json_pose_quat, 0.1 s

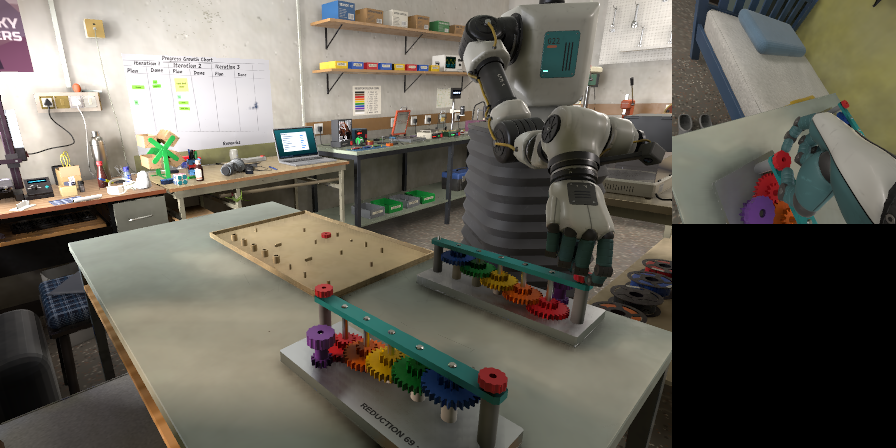R 651 -207 906, 0 -2 -100, 97 -24 0, 7, tips 9 33 106, 21 65 109, 6 45 71, -10 40 64, -21 41 57. Base. Camera 1184 -527 1160, -95 -4 -30, -4 100 -3
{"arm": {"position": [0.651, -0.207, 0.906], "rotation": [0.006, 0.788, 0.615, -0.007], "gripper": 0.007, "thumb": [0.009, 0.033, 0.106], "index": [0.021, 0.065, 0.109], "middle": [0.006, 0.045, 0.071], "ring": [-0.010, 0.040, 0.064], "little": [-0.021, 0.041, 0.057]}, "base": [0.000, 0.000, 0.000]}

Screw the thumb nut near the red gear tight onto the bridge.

{"arm": {"position": [0.652, -0.206, 0.905], "rotation": [0.005, 0.789, 0.614, -0.006], "gripper": 0.000, "thumb": [0.018, 0.032, 0.104], "index": [0.018, 0.062, 0.107], "middle": [0.006, 0.045, 0.070], "ring": [-0.010, 0.040, 0.063]}}
